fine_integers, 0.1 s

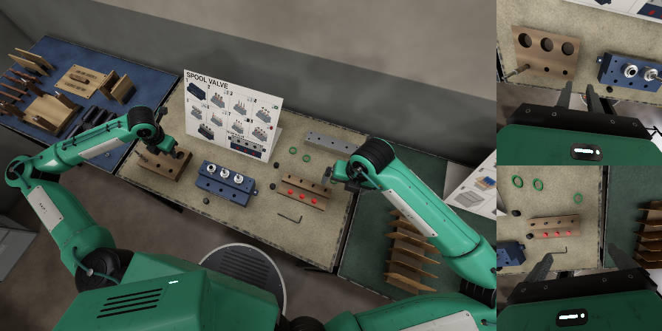R 504 -281 233, 0 0 -100, 0 -100 0, 110. L 463 333 190, 0 0 -100, -10 -100 0, 28. Base. Camera 209 -113 942, 36 18 -92, 31 -95 -7
50400,-28084,23282,-31397,-2,-61,11000,46326,33306,19004,31343,-1523,-24,2840,0,0,0

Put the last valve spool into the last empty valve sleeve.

50396,-28088,23284,-31399,-2,-62,11000,45951,38753,19354,31398,-1518,-45,2840,2,11,0
